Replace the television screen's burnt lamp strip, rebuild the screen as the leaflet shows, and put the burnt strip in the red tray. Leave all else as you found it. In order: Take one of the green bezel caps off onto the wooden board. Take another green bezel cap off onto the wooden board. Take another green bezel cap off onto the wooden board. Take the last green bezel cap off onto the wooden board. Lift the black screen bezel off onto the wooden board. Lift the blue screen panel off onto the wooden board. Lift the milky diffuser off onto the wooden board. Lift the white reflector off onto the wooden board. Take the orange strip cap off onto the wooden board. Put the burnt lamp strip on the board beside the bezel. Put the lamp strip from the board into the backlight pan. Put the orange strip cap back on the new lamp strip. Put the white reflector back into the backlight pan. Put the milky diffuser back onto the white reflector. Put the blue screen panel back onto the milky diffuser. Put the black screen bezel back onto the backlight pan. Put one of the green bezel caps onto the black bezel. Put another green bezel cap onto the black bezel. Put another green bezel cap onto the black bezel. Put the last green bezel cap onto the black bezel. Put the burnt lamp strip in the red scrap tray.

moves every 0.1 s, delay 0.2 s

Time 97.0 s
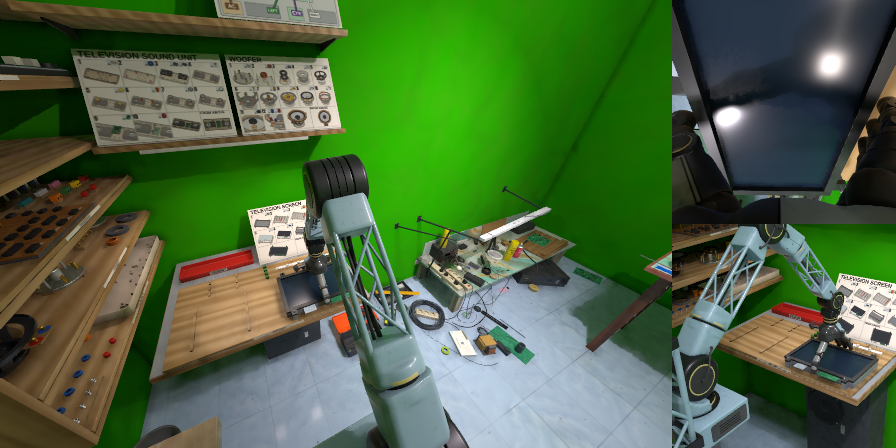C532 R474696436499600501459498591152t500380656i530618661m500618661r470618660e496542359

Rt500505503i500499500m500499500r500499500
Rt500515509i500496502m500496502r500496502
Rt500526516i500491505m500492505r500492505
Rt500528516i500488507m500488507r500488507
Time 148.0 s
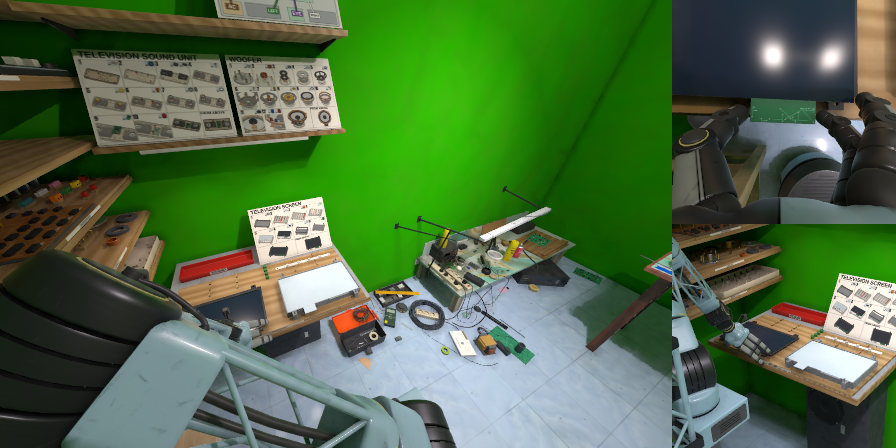C532 R408697368480585549592499539097t500437676i530606670m500557678r470608670e444540276

R501493501t500499499i500509493r500510492
R501486501i500508494r500506495
R501480500500500499500t500503499m500502500
R503475501499500499500i500504497m500501500r500502499
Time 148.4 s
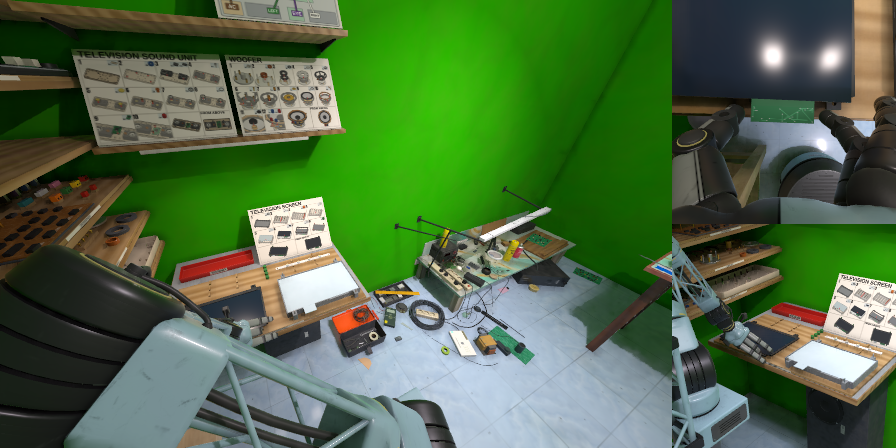C532 R408695368480585549592499539103t500434676i530619661m500560678r470622659e445539276

R505475502497500499500
R509479505494500497500r500501499
R511484507492500496500t500501500i500501499m500499500
R512489509491500496500t500504500m500495500
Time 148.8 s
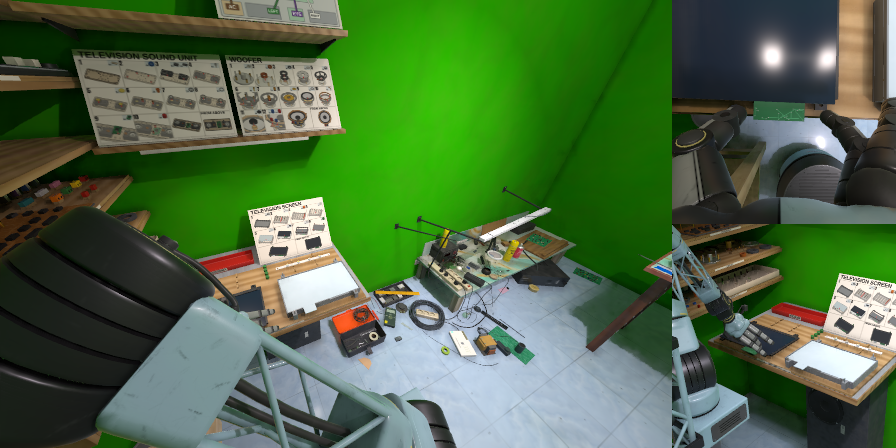C532 R410684369482587546592499539102t500436676i530624658m500561678r470624657e457529280

R513494508491500496500t500508500m500492500
R513497507491500496500t500510500m500489500e521492532
R512497507490500495500t500509500m500489500e517495529
R515497509488500495500t500507500m500489500e515497530
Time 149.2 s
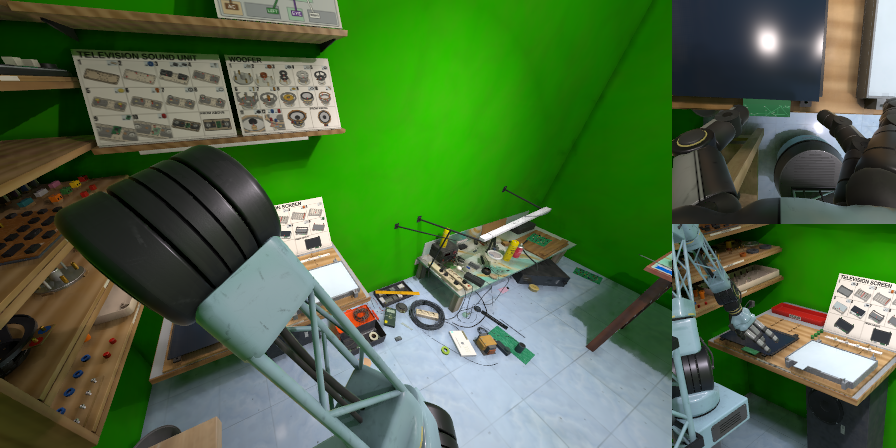C532 R415681372487592536592498540091t500441676i530624657m500556678r470624657e466524291

R518497512486500494500t500506500m500489500e512500530
R523498514485500494500t500507500m500495500e511502530
R528498516486500494500t500509500m500495500e512502530
R535498520489500496500t500502500m500496499
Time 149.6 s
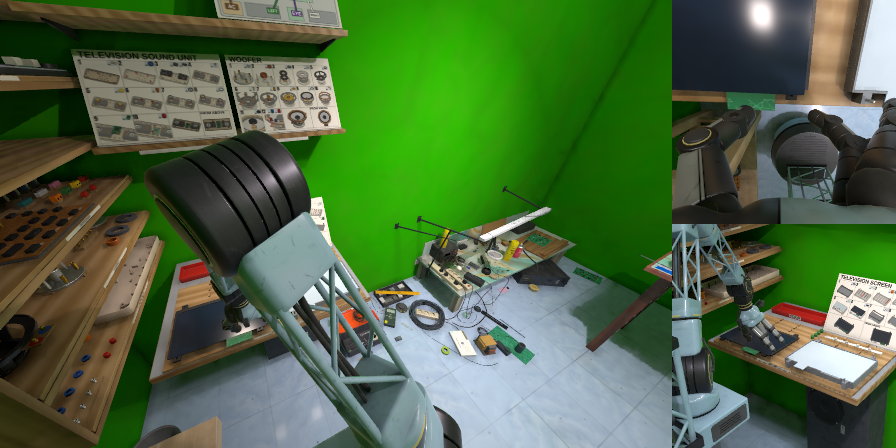C532 R422680375495598520592497540070t500449676i530624657m500542678r470624657e471523303

R541498523493500497500t500510499i500496504m500482497r500496504
R545499523t500502500i500501500m500499500r500501500
R547500521501500500500m500502501
R545501519505500502500t500501500m500507501
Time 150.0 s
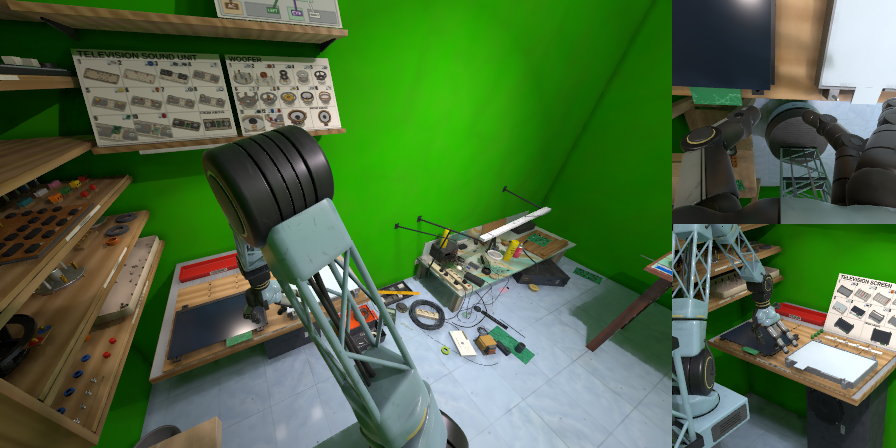C532 R440680385500600507591497540050t500458675i530624658m500531677r470624658e480523316

R541501517509500504500t500502500
R535502515513501505500m500502500
R530503513516501506500
R526504511518500507500
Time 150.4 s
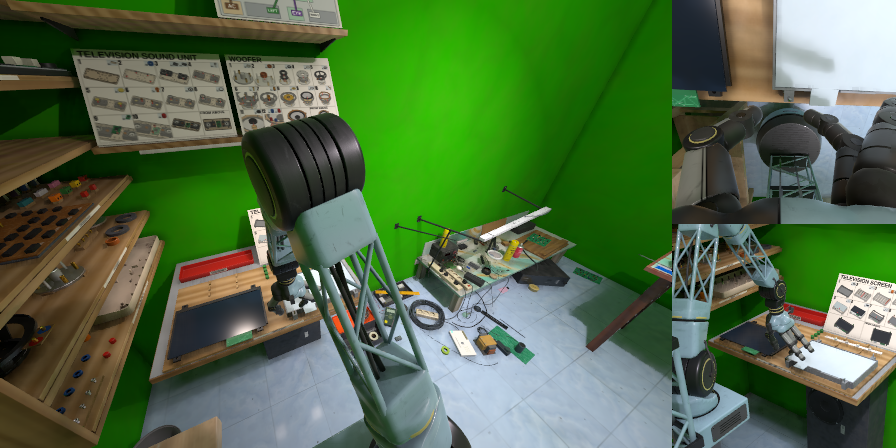C532 R457680393495598518592498540056t500459676i530624658m500538678r470624658e489519317

R526506510518500507500
R523509509516501507500
R518512507513501506500
R513513505510500504500e504507519
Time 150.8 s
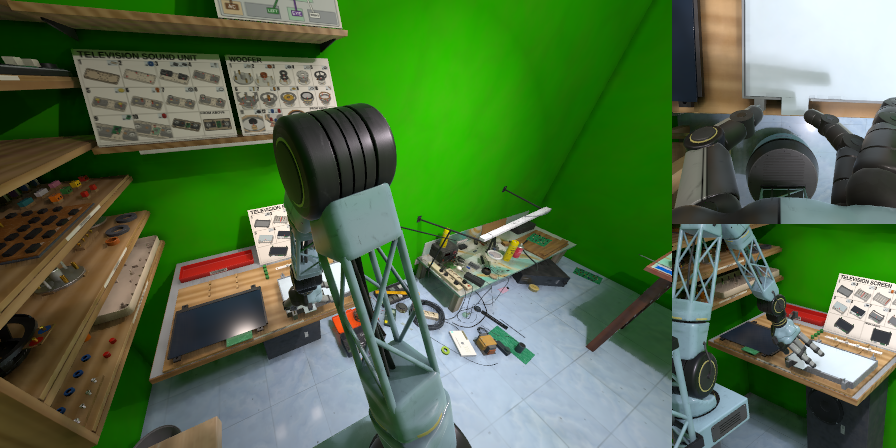C532 R467683398485590541592497539056t500459676i530624658m500538678r470624658e498517320

R508510502506500503500e499506514
R503507501503500502500e498504509
Re499502505
R500501500
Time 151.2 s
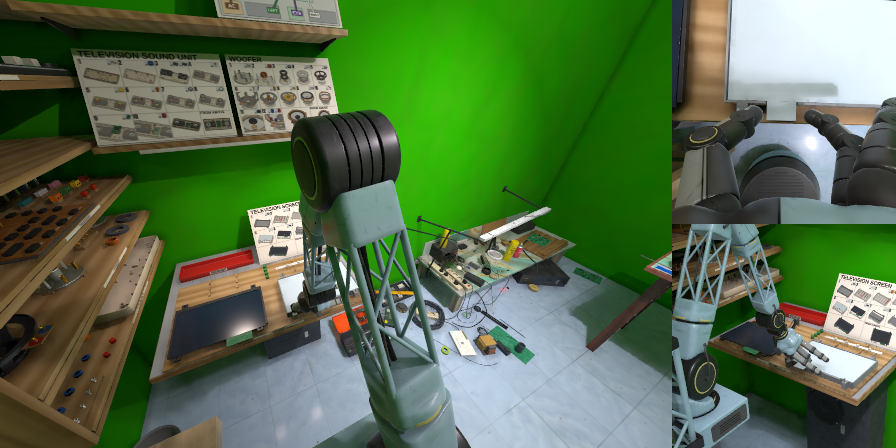C532 R471686399481585549592498539056t500459676i530624658m500538678r470624658e499519326

hold
hold
R500505500
R499511500
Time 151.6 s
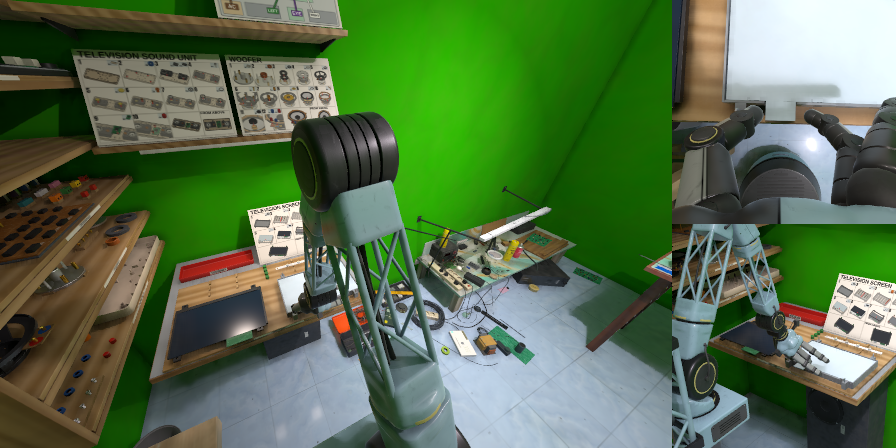C532 R471687399481585550592498539056t500459676i530624658m500538678r470624658e499520327

R499516500
R499518500
R499514500
R499509500
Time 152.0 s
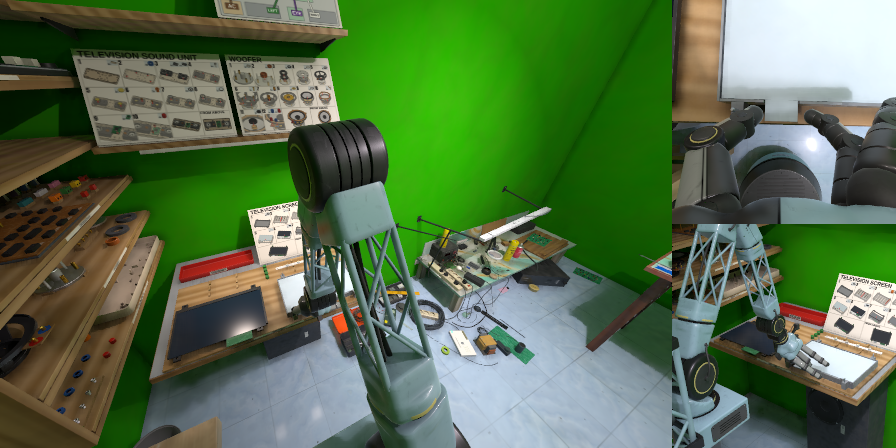C532 R471692399481585550592498539056t500459676i530624658m500538678r470624658e497522331

hold
hold
hold
hold
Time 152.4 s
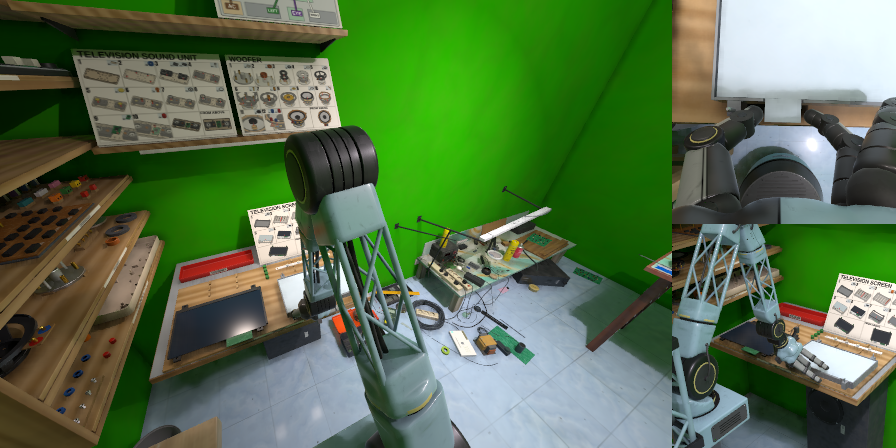C532 R471695399481585550592498539056t500459676i530624658m500538678r470624658e494525335

hold
hold
R500499500
hold
R500499500
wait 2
Rt500501500i500501499m500499500r500501499
Rt500505500m500496500
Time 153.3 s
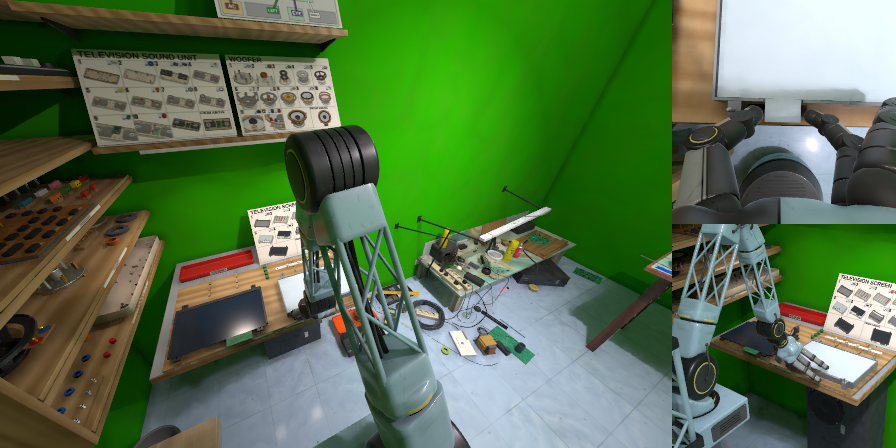C532 R471695399481585550592498539056t500459676i530623658m500538678r470624658e494525335

hold
Rm500496500
Rt500499500m500496500
Rm500496500
Rt500503499m500496499
Rt500511498i500499501m500485496r500499501
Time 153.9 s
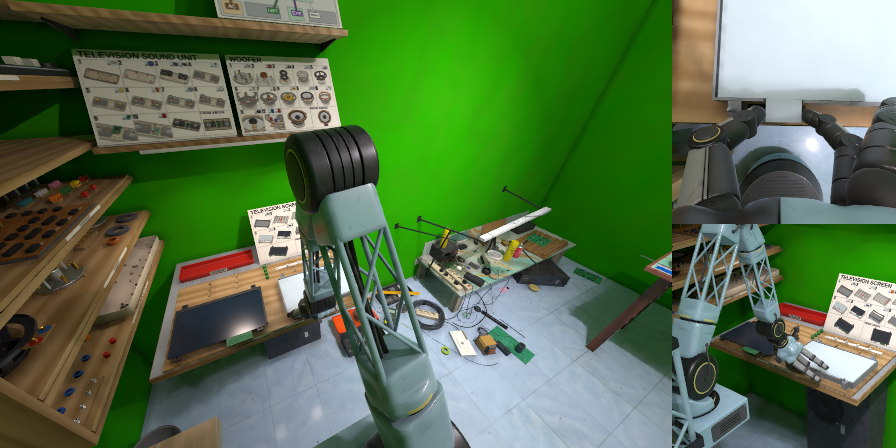C532 R471695399481585550592498539048t500462676i530623659m500533678r470623659e494525335

Rt500519496i500495504m500475492r500495504
Rt500520495i500491507m500472491r500491507
Rt500520494i500492507m500471490r500492507
R501499500i500492506r500492506
R500497500i500492505r500492505
R499494500499500499500t500519495i500495503r500495503
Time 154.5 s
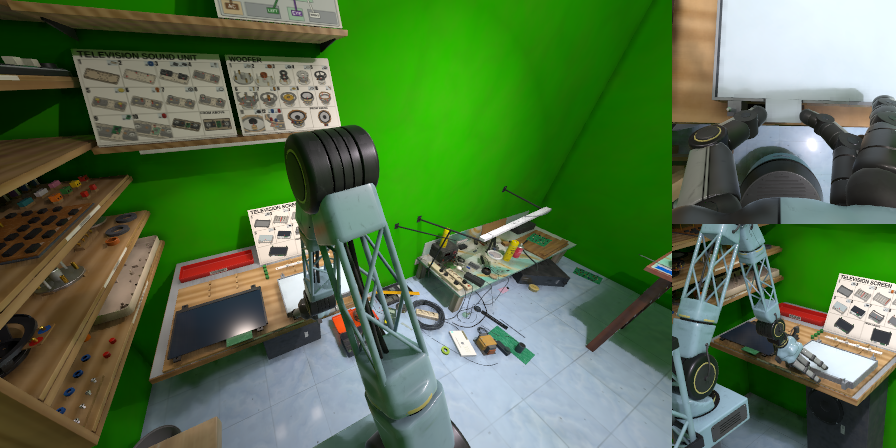C532 R471695399481585550592498539044t500465675i530615665m500532677r470615665e494525335

R499487500497500498500
R498479501495500497500
R498471502491500496500
R498467504488500495500
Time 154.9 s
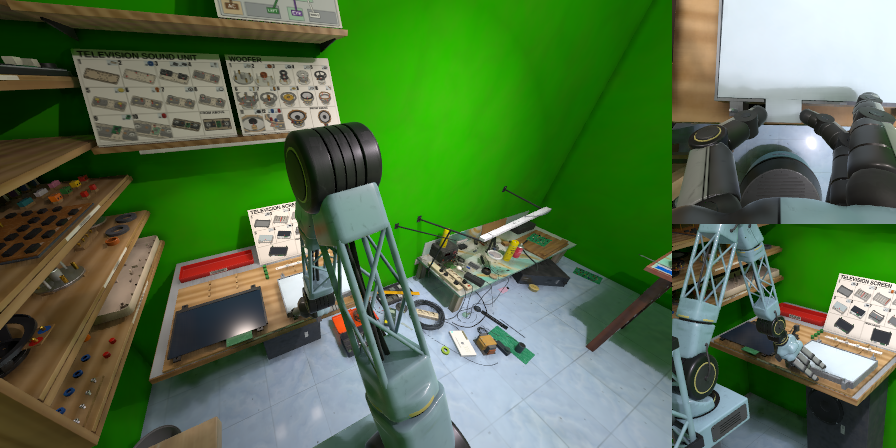C532 R471691399483586547592497539044t500465675i530603673m500532677r470603673e497521329

R496466507486500494500
R495467510484500493500
R494467513483500492500
R495467515483500492500e498503506
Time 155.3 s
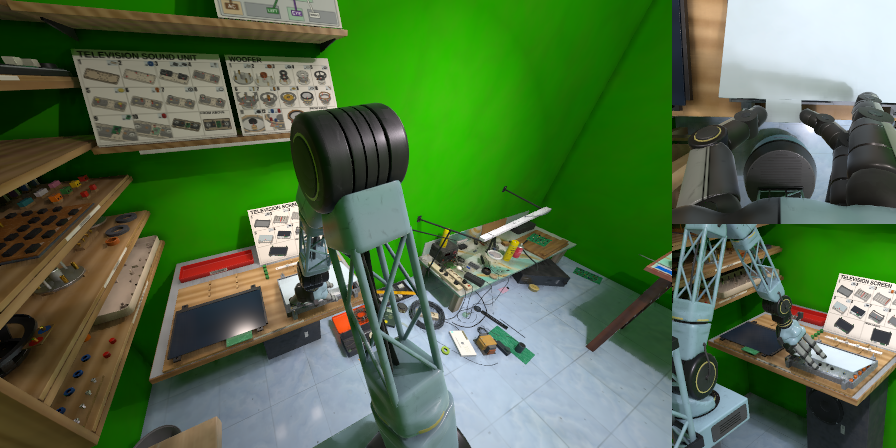C532 R469678401489594531592497539044t500465675i530603674m500532677r470603674e500516319

R494469517482500492500
R493470520482499492500
R491471522482499492500
R490472523483500492500
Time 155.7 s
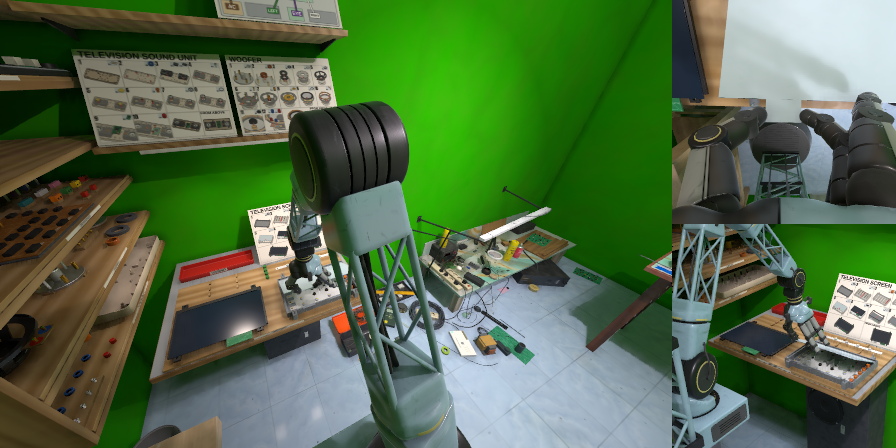C532 R467664407500600507592497540044t500465675i530603674m500532677r470603674e497519323

R489475525485500493500
R488478527487500495500
R489479528491500497500
R489480529495500498500
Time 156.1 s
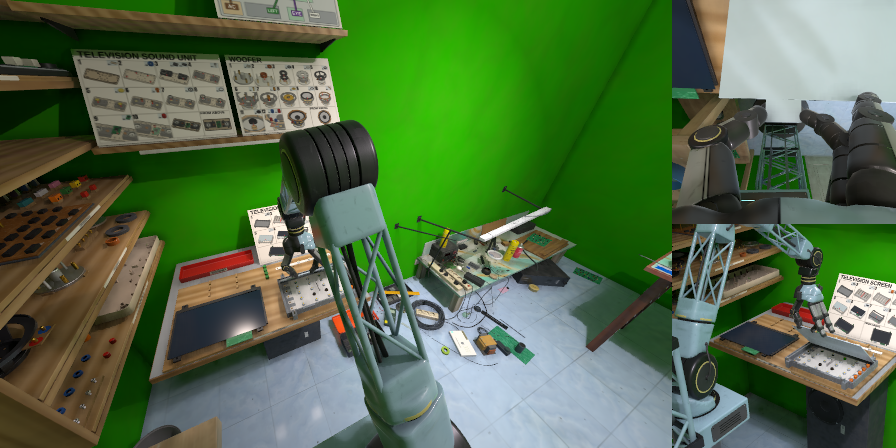C532 R463654415510599487591497541044t500465675i530603674m500532677r470603674e492525332

R488482530
R488485531499500499500
R489489529
R490492527
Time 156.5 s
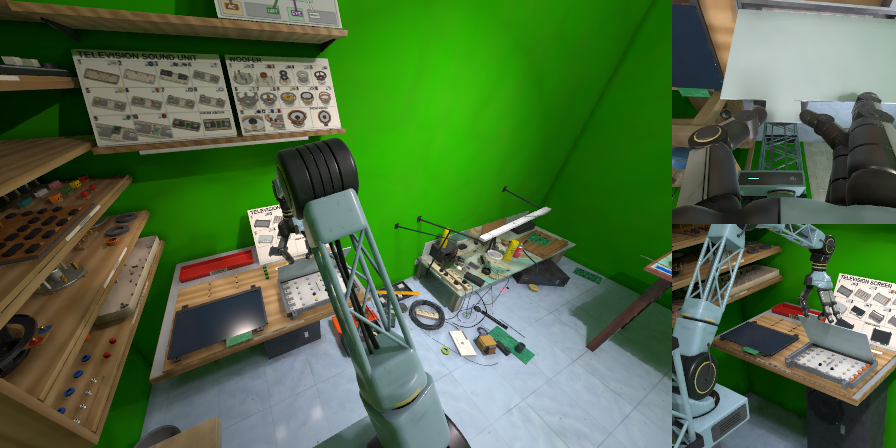C532 R458645427513597478591497541044t500465675i530603674m500532677r470603674e488532343

R490494524
R491496521
R492497518
R493496515
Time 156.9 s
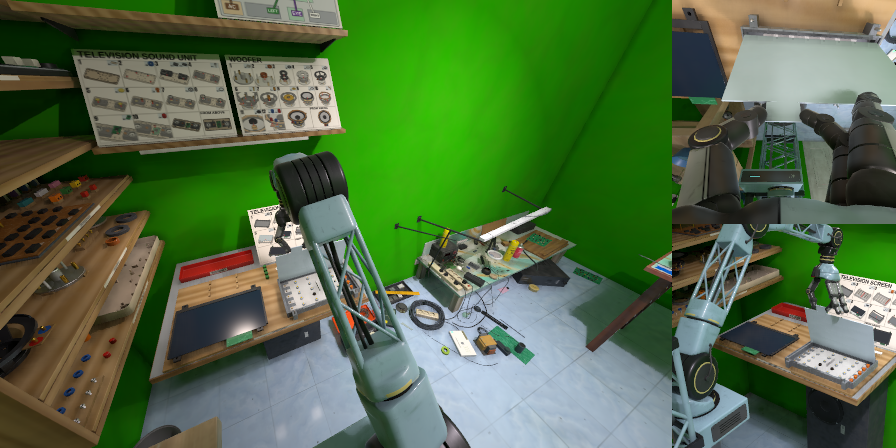C532 R454641438514596477591497541044t500465675i530603674m500532677r470603674e484540351

R495495511
R497492508
R498488504
R497483500
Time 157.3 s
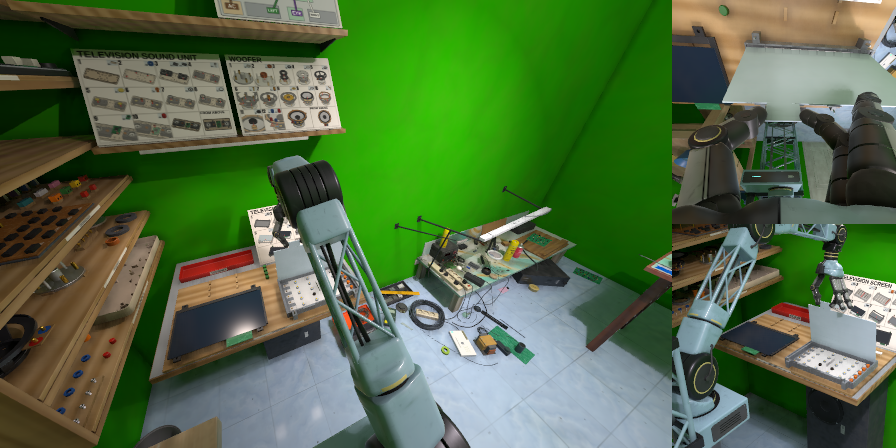C532 R451640445514596477591497541044t500465675i530603674m500532677r470603674e483545356

R493480496
R487479493
R476482489
R466487484
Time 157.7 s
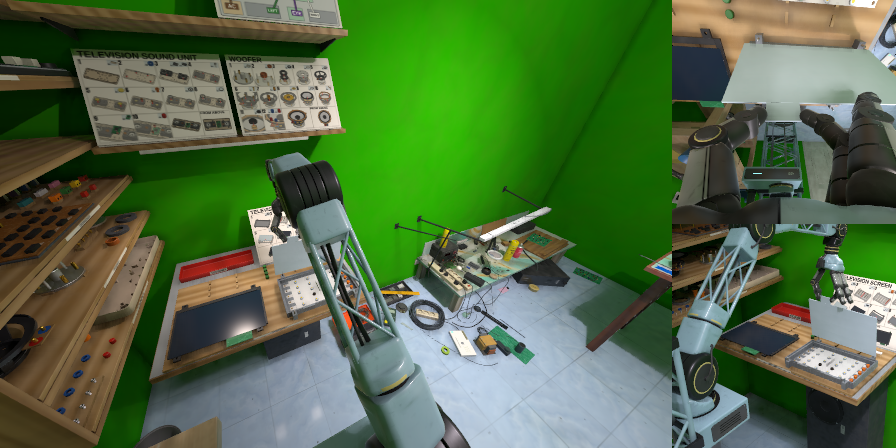C532 R449633445513597477591497541044t500465675i530603674m500532677r470603674e482545355

R457493479
R454497477
R452499476
R451501476
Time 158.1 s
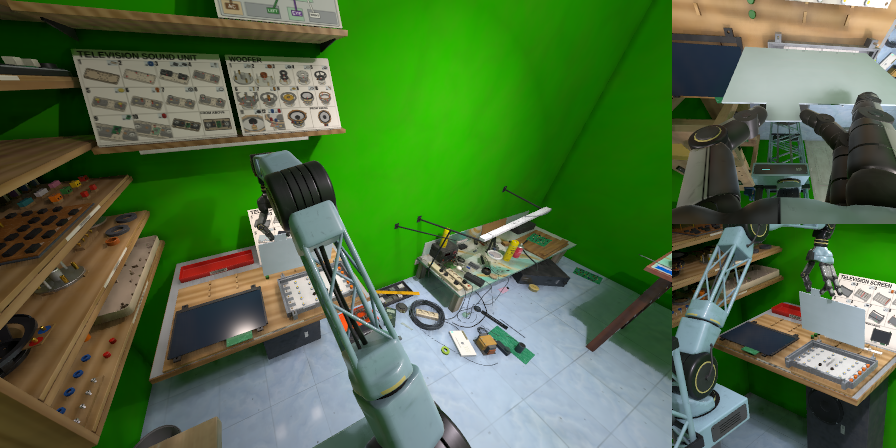C532 R433628437513597478591497541044t500465675i530603674m500532677r470603674e476545351

R452501476
R454500476
R454499475
R453499474
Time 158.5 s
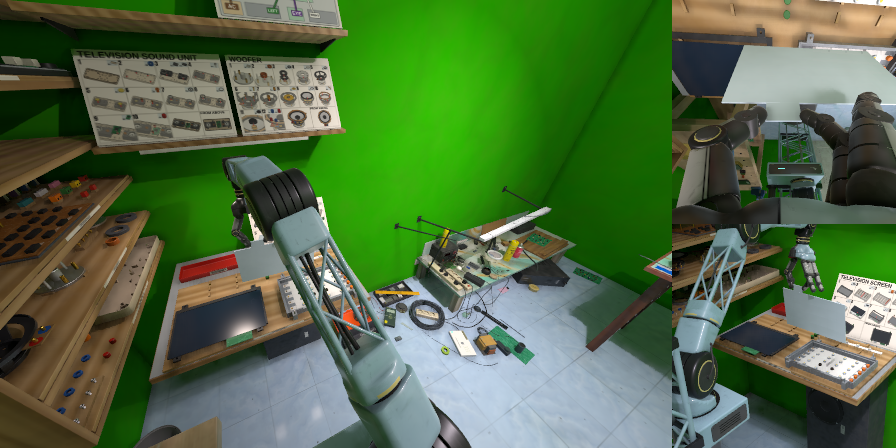C532 R413628427514596478591497541044t500465675i530603674m500532678r470603674e467548347

R452499474
R453499475
R453500476
R451500476
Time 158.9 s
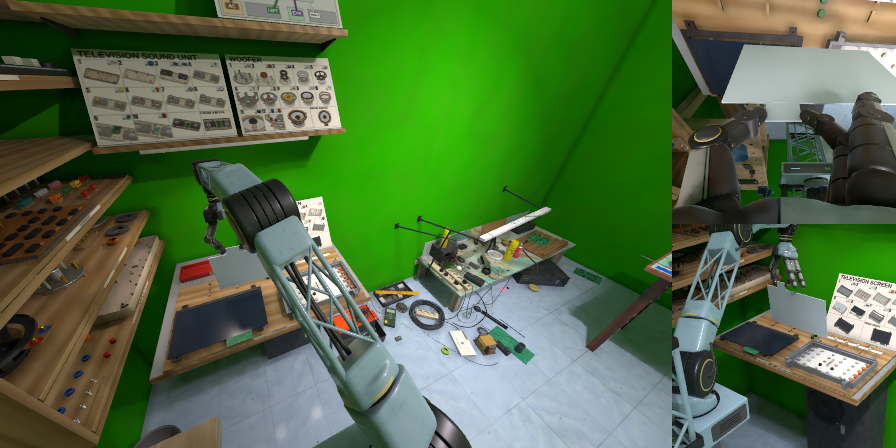C532 R393628416514596478591497541044t500465675i530603674m500532678r470603674e457554344

R451500476
R452501477
R459505480
R467509483
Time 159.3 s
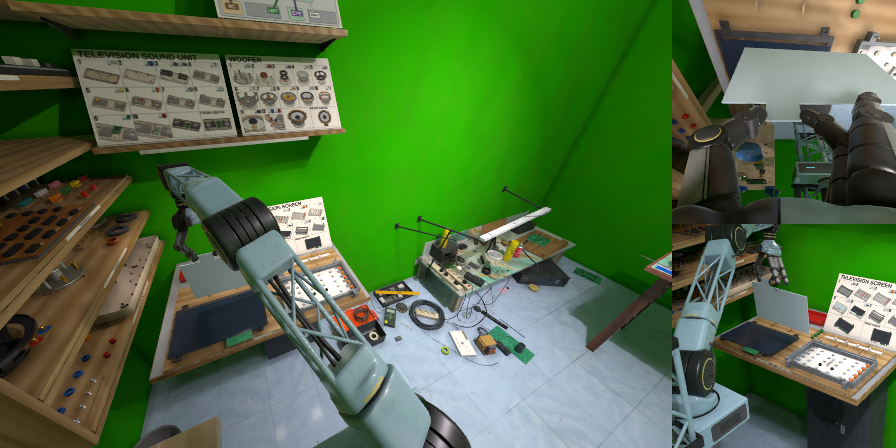C532 R375628407514596478591497541044t500465675i530603674m500532678r470603674e449562343

R477512488
R485514492
R492513496
R496508498
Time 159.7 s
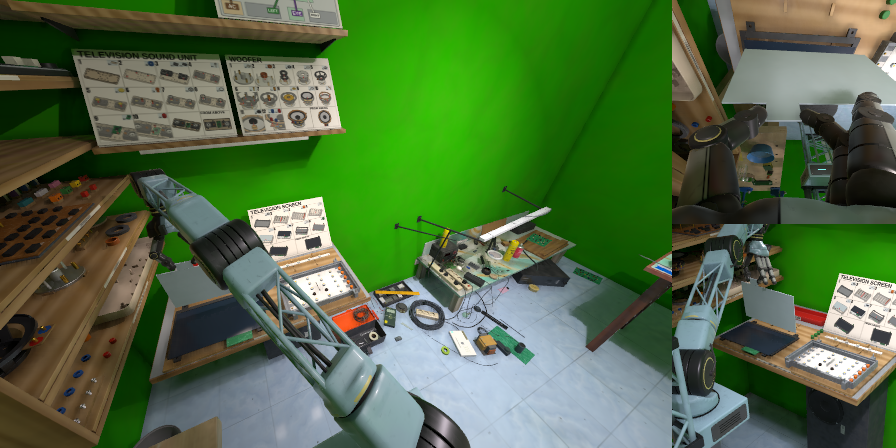C532 R360631400514597478591497541044t500465675i530603674m500532678r470603674e440574343

R498503499
hold
hold
hold
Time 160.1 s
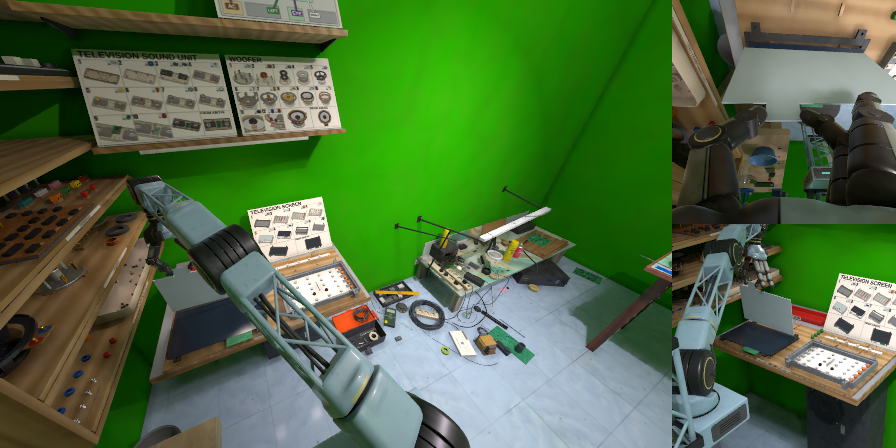C532 R357636398513596477591497541044t500465675i530603674m500532678r470603674e439577343

R501502501
R502505501
R503508500
R503509499
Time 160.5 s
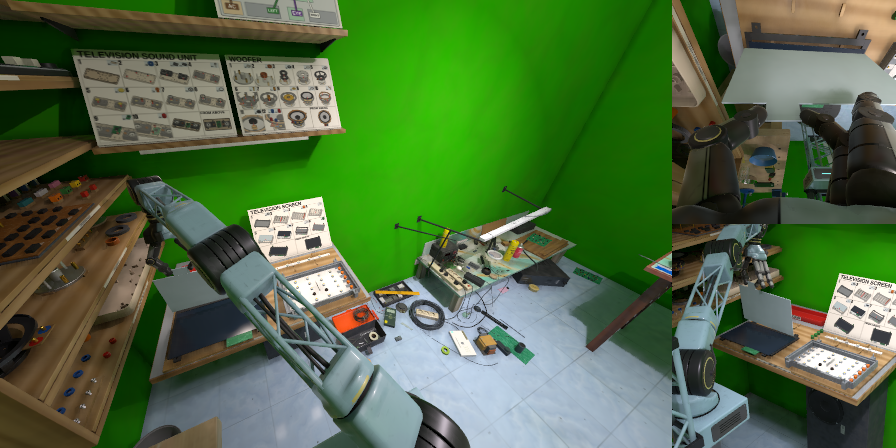C532 R357636399513597477591497541044t500465675i530603674m500532678r470603674e439577343

R503509497
R504508494
R506506488
R507505483
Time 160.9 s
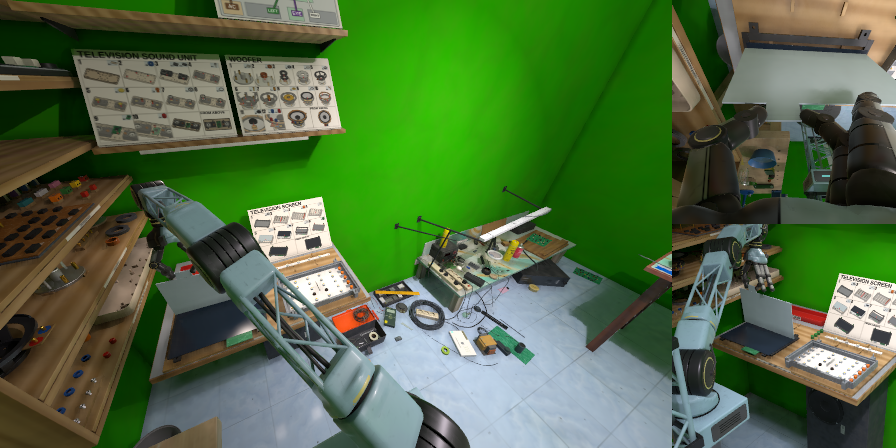C532 R359641398513596477591497541044t500465675i530603674m500532677r470603674e440573341

R508504480
R511505479
R512505477
R512506474
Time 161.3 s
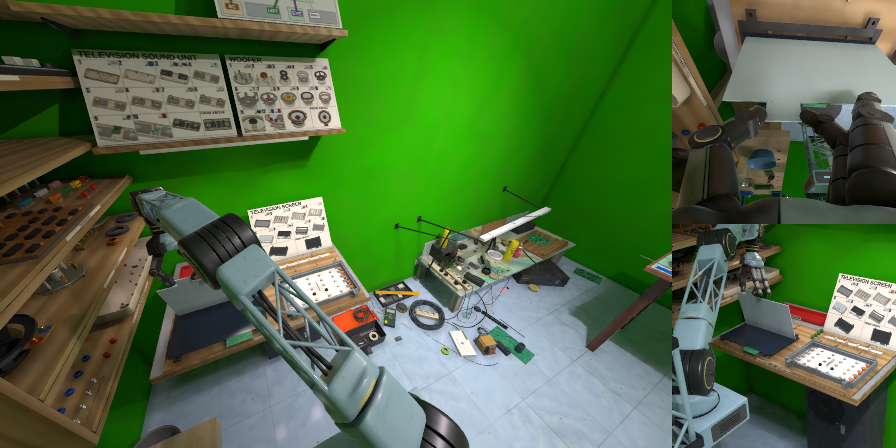C532 R361643392514596478591497541044t500465675i530603674m500532677r470603674e442565336

R511508472
R512511471
R512514471501500501500
R513516471503500501500
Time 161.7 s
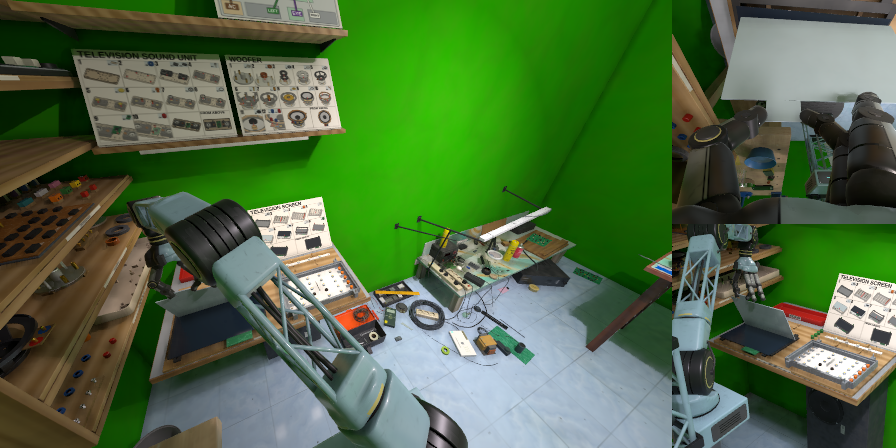C532 R366647381514597478591497541044t500465675i530603674m500532677r470603674e446554328

R512519471506500503500
R510522472510500504500
R508524474514500506500
R506525475517500507500
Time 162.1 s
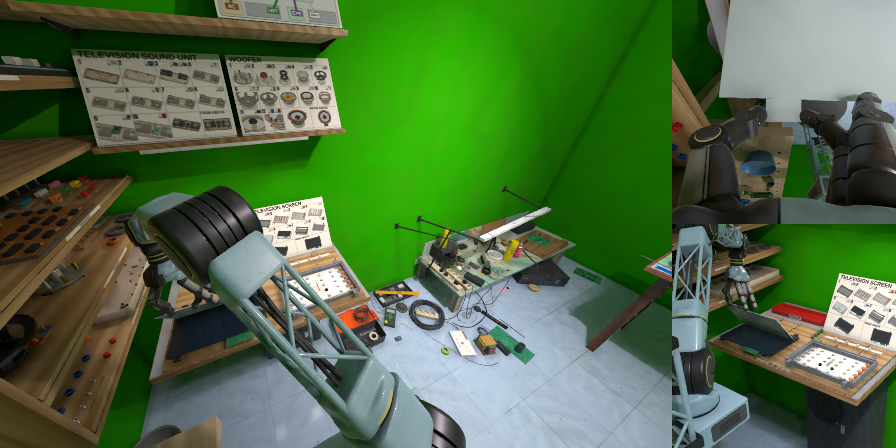C532 R371655368510598484591497541044t500465675i530603674m500532677r470603674e452541315

R505526477518500508500
R505527480518500508500
R506530484518500507500
R506531487517500507500e496498467
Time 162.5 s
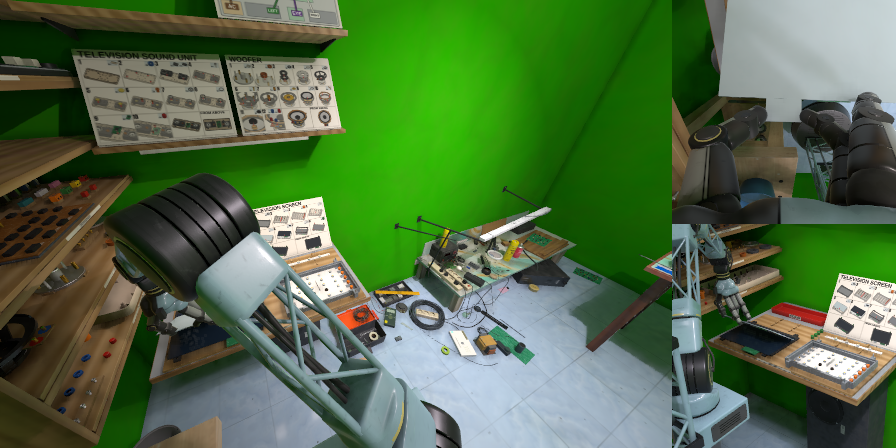C532 R374667358500600508591497540044t500465675i530603674m500532677r470603674e455533300

R505529490516500507500e492502469
R504525493514500506500e486507465
R503523494513500505500e481512458
R502524495512500505500e477518454
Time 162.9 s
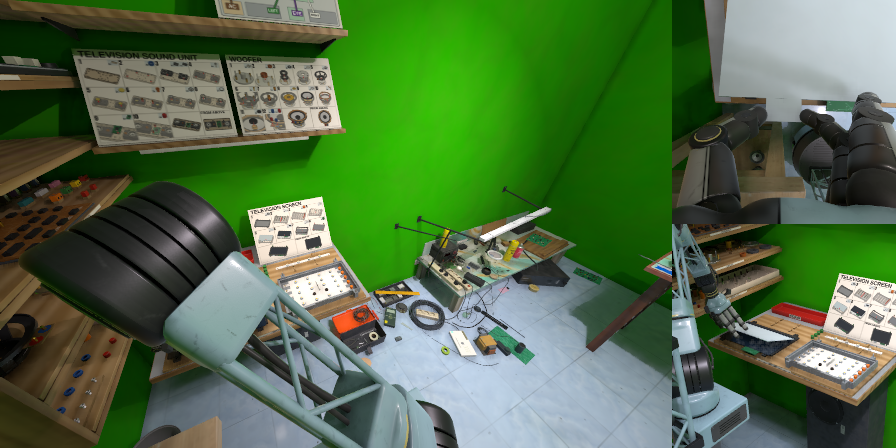C532 R376678354491596528592497540044t500465675i530603674m500532677r470603674e454533290

R501524496511500505500e475524450
R501522496510500504500e475527452
R500520497508500503500e478527458
R500516499505500502500e483522471
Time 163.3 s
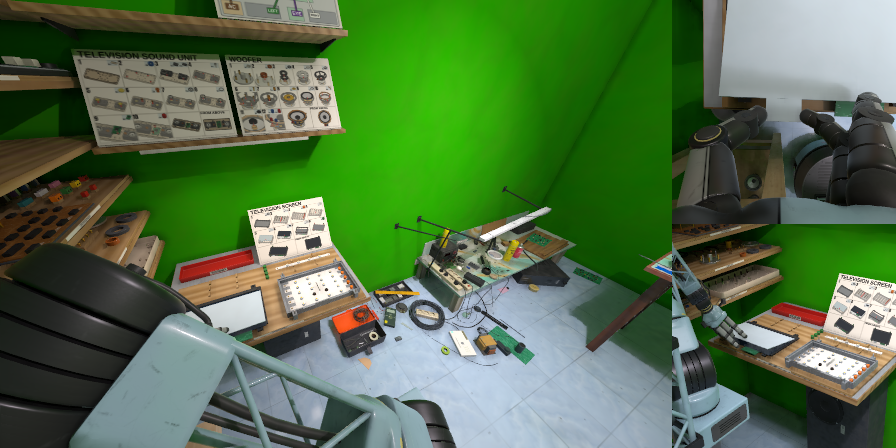C532 R377689352483588544592498539044t500465675i530603674m500532677r470603674e443542268

R500512500e489516484
R500508500501500500500e493509492
R500504501e496505496
Re498502498
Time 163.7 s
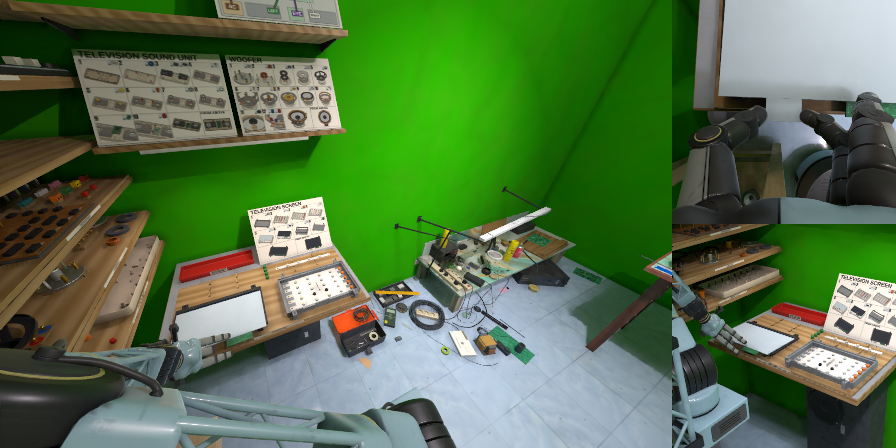C532 R377696351481585549592497539044t500465675i530603674m500532677r470603674e438549260

hold
hold
R500501500t500516495i500506496m500475492r500506496
Rt500507499i500502499m500489498r500502499
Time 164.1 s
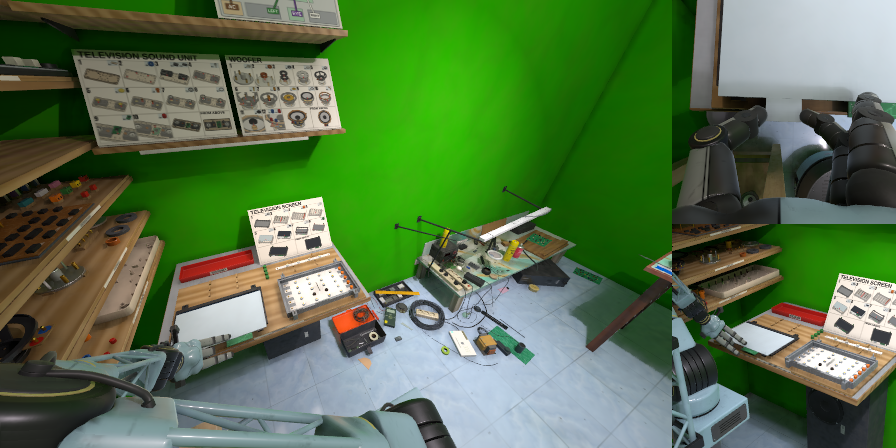C532 R377696351482585550592497539044t500465675i530603674m500532677r470603674e437549259

Rt500499500i500501500m500500501r500501500
Rm500501500
Rt500499500
Rt500499500i500499501m500500499r500499501
Rt500498500i500504498m500502500r500504498
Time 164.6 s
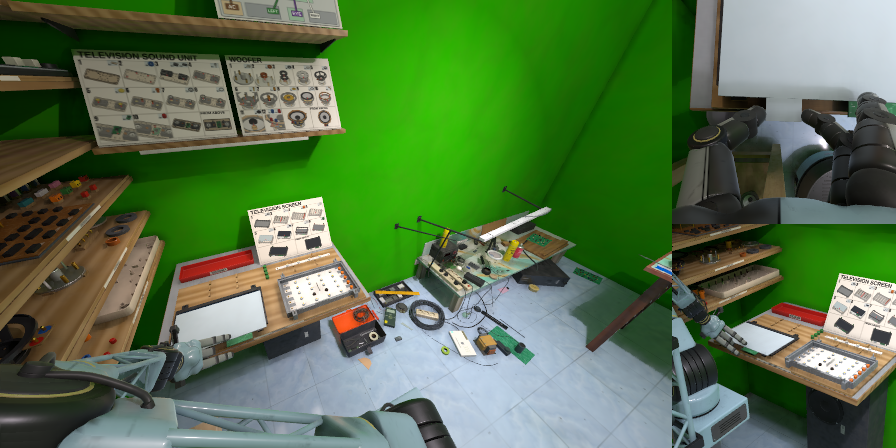C532 R377697351482585550592497539048t500463676i530603673m500534678r470603673e437550259

Rt500496500m500504500
Rm500504500
Rt500498500i500507495m500502500r500507495
Ri500511492m500501500r500511492
Ri500514489r500514489
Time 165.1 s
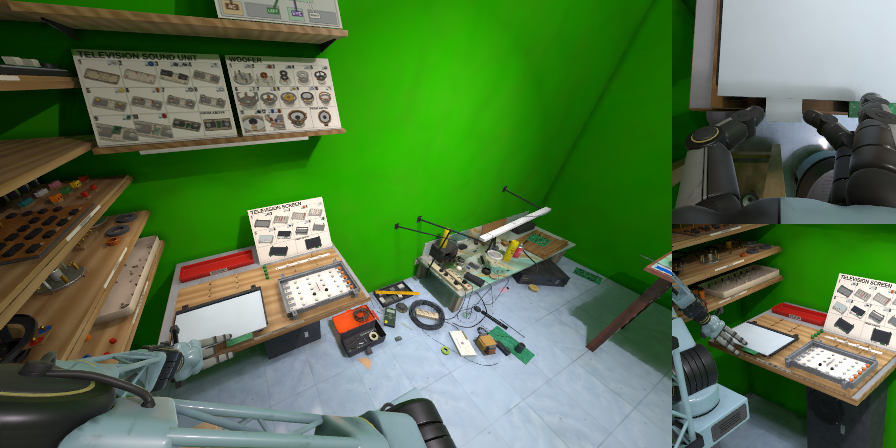C532 R377697351482585550592497539055t500460675i530607671m500538678r470607671e437550259

Ri500511491r500511491
Ri500508493r500508493
hold
Ri500503498r500503498
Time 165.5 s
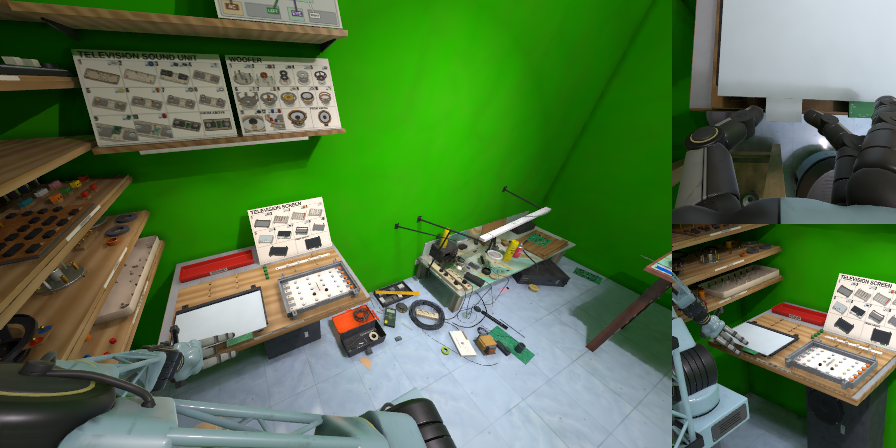C532 R377697351482585550592497539055t500460675i530619661m500538678r470619661e437550259

R501498500
R501495500
R501489501
R502483502
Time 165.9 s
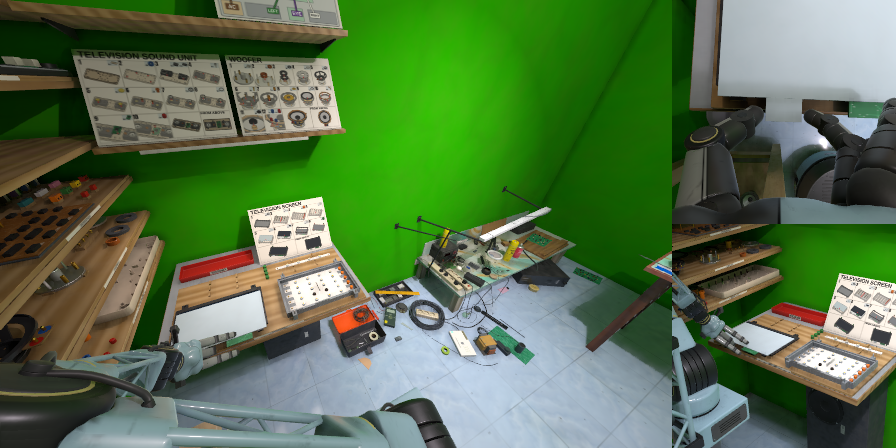C532 R377696351482585550592497539055t500460675i530625657m500538678r470625657e437549259

R506476505499500500500
R512470509498500500500
R520471516497500499500
R527476520496500499500t500501500m500499500
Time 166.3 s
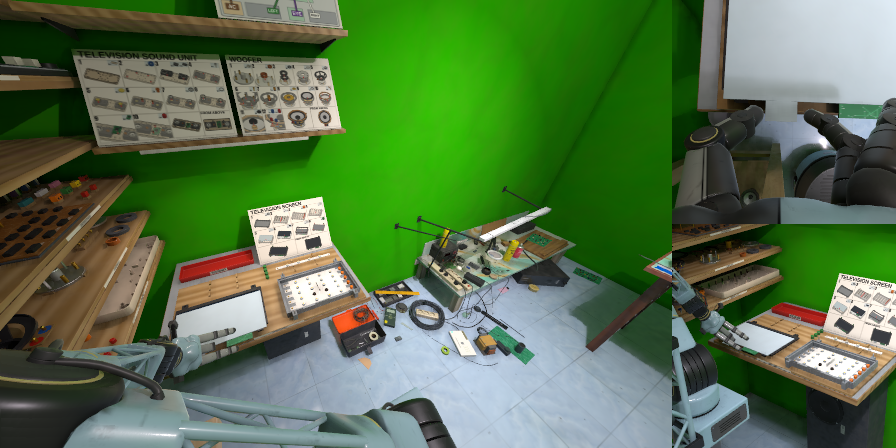C532 R378690352481585549592497539055t500460675i530624657m500538678r470624657e442544261

R534485525494500498500t500504500m500496500
R539492529493500498500t500507500m500493500e524480541
R542497532493500498500t500510500m500490500e521485539
R543499531493500498500t500511500m500489500e521487539
